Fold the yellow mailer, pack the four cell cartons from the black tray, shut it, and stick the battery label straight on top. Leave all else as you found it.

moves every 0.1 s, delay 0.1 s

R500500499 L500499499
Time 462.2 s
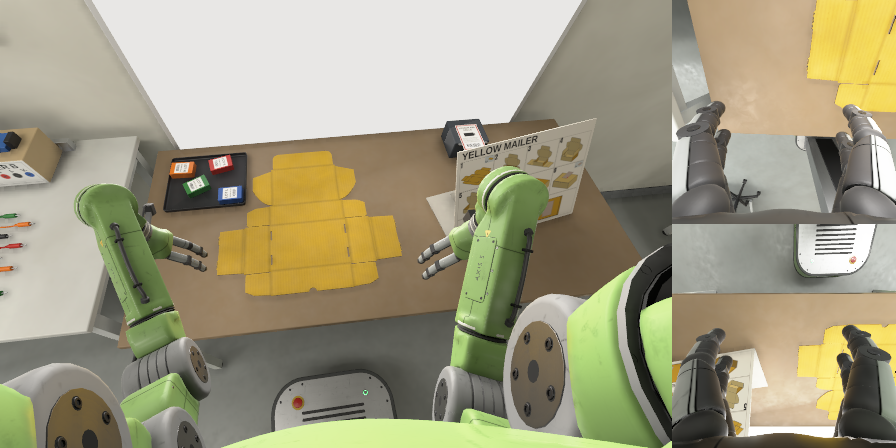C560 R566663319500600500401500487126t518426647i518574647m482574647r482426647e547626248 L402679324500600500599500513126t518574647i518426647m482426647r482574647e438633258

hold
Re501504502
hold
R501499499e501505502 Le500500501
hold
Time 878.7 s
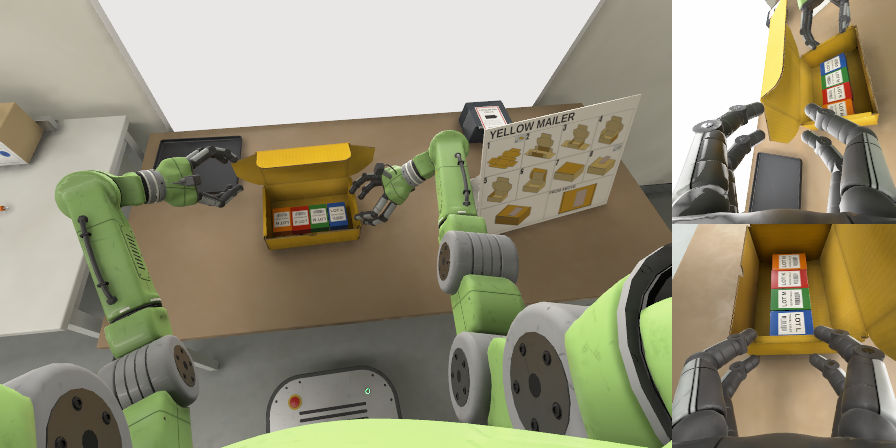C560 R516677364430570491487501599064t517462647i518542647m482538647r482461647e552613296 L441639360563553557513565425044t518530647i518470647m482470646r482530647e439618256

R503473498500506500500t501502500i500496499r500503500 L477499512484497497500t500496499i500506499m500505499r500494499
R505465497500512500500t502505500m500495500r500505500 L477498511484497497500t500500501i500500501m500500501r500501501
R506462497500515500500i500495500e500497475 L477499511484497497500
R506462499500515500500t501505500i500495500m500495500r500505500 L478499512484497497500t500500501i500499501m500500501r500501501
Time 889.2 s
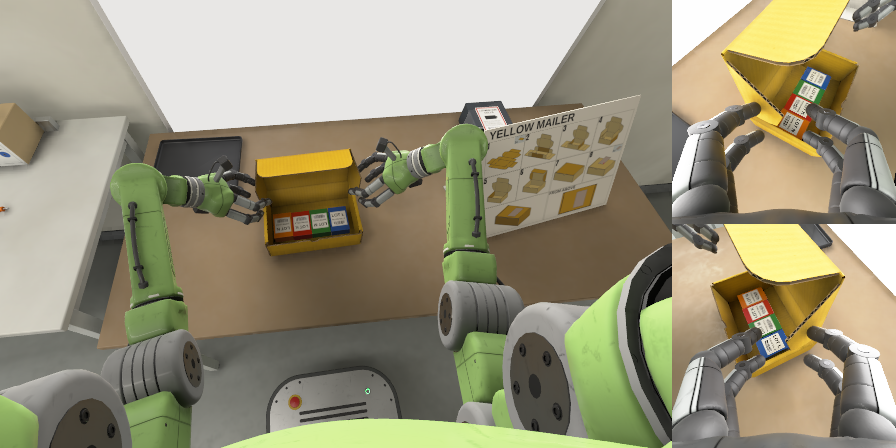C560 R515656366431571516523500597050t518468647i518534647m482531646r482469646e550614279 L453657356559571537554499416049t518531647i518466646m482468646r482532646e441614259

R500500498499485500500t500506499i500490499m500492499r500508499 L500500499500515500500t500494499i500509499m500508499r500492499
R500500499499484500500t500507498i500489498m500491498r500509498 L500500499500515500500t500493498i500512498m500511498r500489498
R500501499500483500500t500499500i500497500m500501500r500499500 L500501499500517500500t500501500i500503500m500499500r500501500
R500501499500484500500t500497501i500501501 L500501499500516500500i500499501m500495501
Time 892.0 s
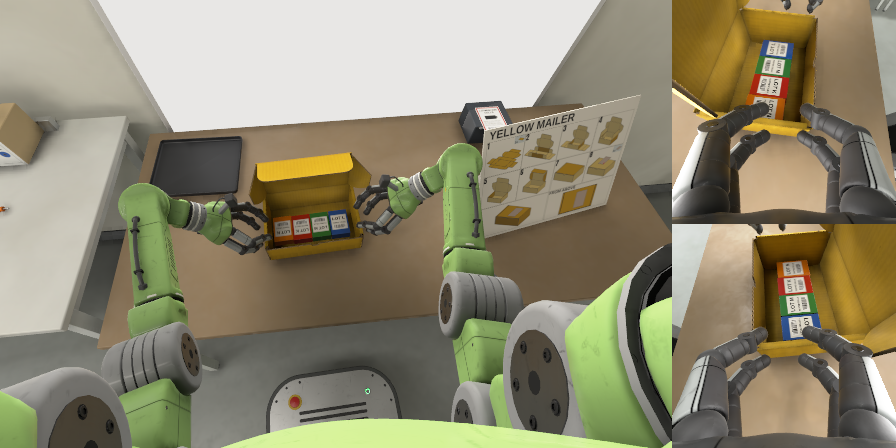C560 R518673353430571494492501600036t518475646i518527647m482525647r482475647e551617281 L454672343568571518526499403034t518525646i518475646m482476647r482524647e440617261

Ri500498499
R501499499i500499499r500499500 L500499499m500499500r500501500
R507490500502500499500m500501500 L495491498501501501500
R515478500504500498500t500499500i500501500r500499500 L488480496503501503500t500501500i500499500m500499500r500501500
R520472499505499497500 L485473495504501504500
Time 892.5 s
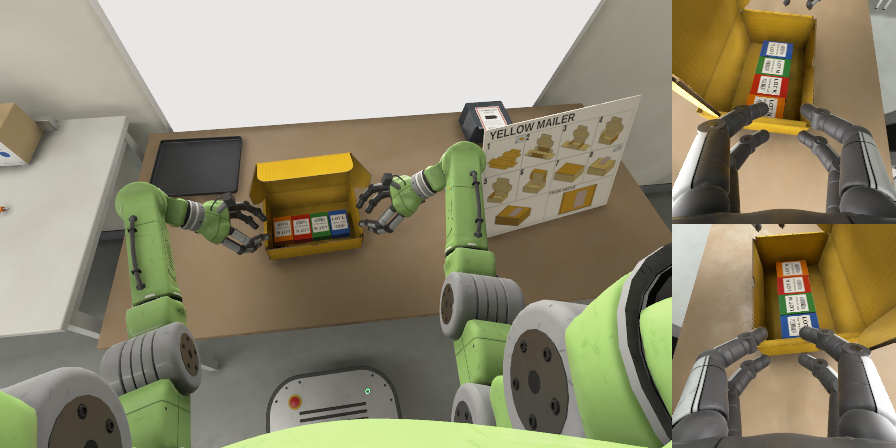C560 R520670353430572496493499600035t518475646i518525646m482525647r482475647e552617280 L452670342568572518525500403034t518525646i518475646m482475647r482525647e440617260

R521472498505499497500m500501499r500499500 L485473495504502504500t500501500i500499500m500499500r500501500
R516474503505497499500t500499500i500501500 L486474500504504503500i500499500m500499500
R510476509505495500500t500499500i500502500m500502500r500498500 L488475507505506502500t500501500i500499500m500498500r500502500
R506476514506494500500 L489476511506506502500i500499500
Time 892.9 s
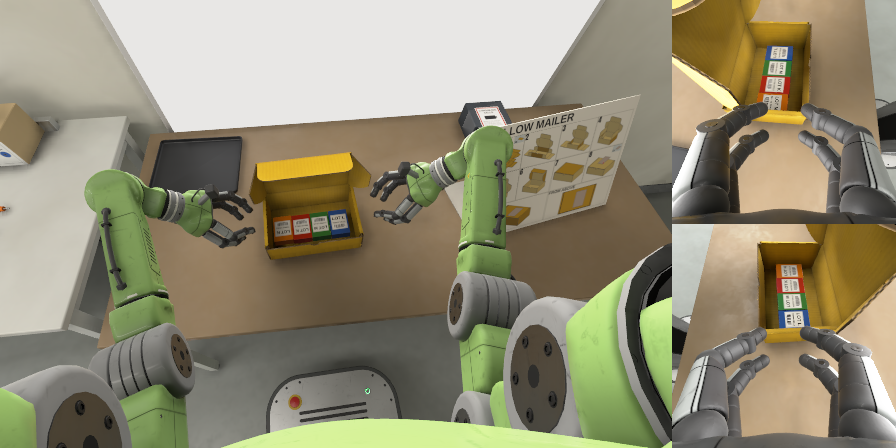C560 R527659355432574500490491599037t518474646i518526646m482526646r482474647e553613279 L446659342564574520521508403036t518526646i518474646m482474647r482526647e439613260

R505476514506493500500t500499500 L490477511506506502500t500502500i500498500
R506476512506493500500t500499500m500501500 L490476510506506502500t500501500
R506476512507494500500t500499500i500501500m500501500r500499500 L490475510506507502500t500501500m500499500r500501500e492492514
R502482519508492499500t500499500m500501500 L493481518507508503500
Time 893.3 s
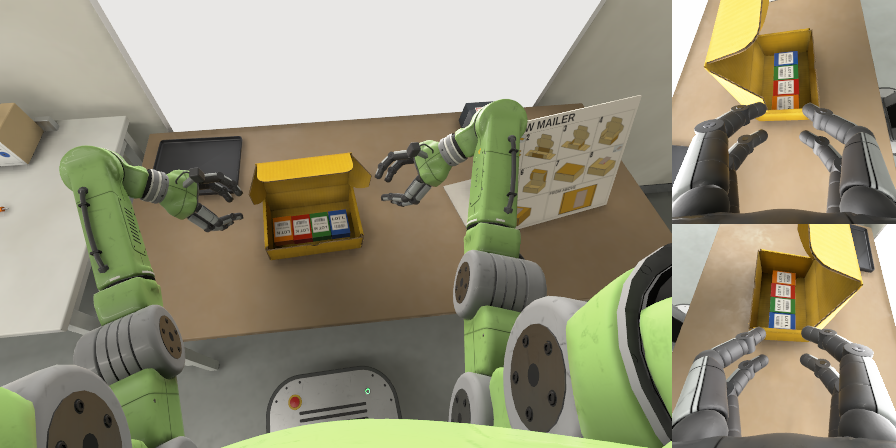C560 R530649360433574500480483597039t518472647i518528646m482527647r482472647e555608284 L442649347564574521512517402040t518528646i518472647m482472647r482528647e436609264

R496490528509490499500t500499500i500501500m500501500r500499500 L495489529508510504500t500501500i500499500m500499500r500501500
R492494535509489498500m500501500 L496494536509511504500
R491495536509489498500 L497496537509511504500
R490499528508492498500 L501503529507509505500
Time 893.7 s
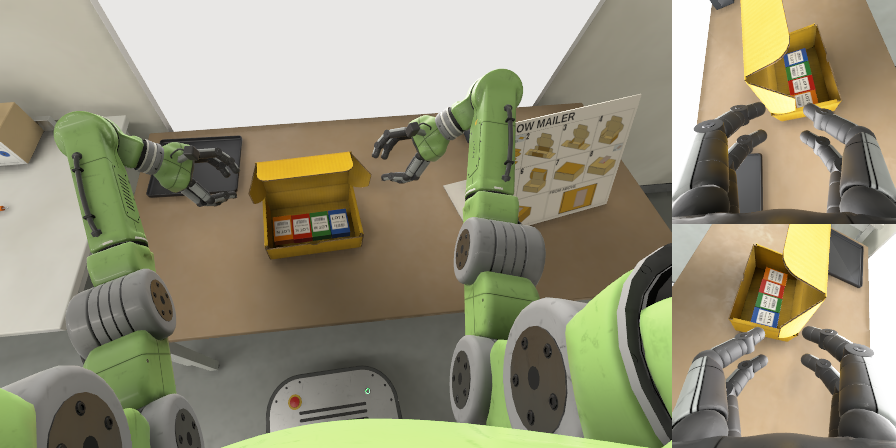C560 R528644374434575498464470589041t518471647i518528646m482529647r482471647e556602299 L439644361563575519494530405041t518529646i518471647m482472647r482528647e431604278

R489506516505495498500t500499500i500501500m500501500r500499500 L507511519504506505500t500501500m500499500r500501500
R489510510504497497500 L511517514503504505500
R489510509503498497500 L512517515503504505500
R489511511503498498500 L508512511502503504500
